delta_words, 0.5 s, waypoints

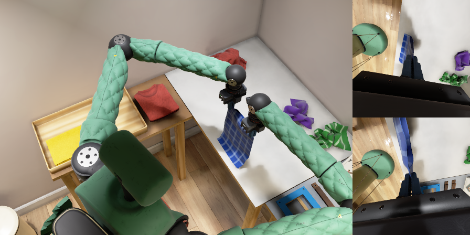R 276 1354 857, 0 100 0, 88 0 47, 4. L 197 1354 1006, 0 100 0, 89 0 47, 3. Base. Camera 1620, -3 82 57, 100 4 0

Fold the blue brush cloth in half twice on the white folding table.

R right 40 down 36 away 19 tipaway 0 open 2 L right 40 down 34 away 21 tipaway 1 tipright 1 close 2 B500500500
